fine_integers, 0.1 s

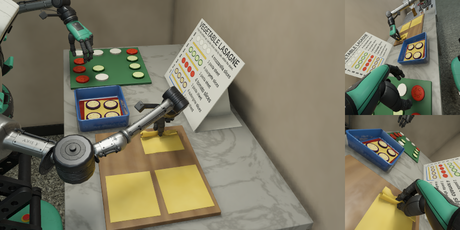R 611 -139 34, 0 1 -100, 6 100 1, 0, tips 15 39 125, 26 48 125, 4 49 126, -10 43 56, -22 42 51. L 399 302 123, 1 -1 -100, -57 82 -1, 61, tips 15 -8 124, 24 -85 125, 6 -85 125, -10 -40 66, -21 -40 59. Base. Camera 317 -1045 771, 28 77 -57, 95 -30 6
61100,-13914,3448,956,31387,224,0,1520,3852,12465,2643,4842,12511,446,4921,12620,-1008,4343,5568,-2169,4178,5053,39886,30191,12262,-9377,29965,-210,6143,1494,-848,12436,2384,-8499,12522,624,-8482,12494,-993,-4043,6615,-2097,-3956,5900,0,0,0

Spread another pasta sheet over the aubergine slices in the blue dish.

61129,-13944,3342,963,31394,248,283,1263,3603,12391,2695,5402,12605,483,5440,12637,-1039,4298,5575,-2123,4155,5065,39917,30171,12259,-9379,29967,-205,6160,1502,-786,12436,2380,-8459,12521,621,-8497,12496,-994,-4046,6630,-2155,-3953,5828,6,-10,1
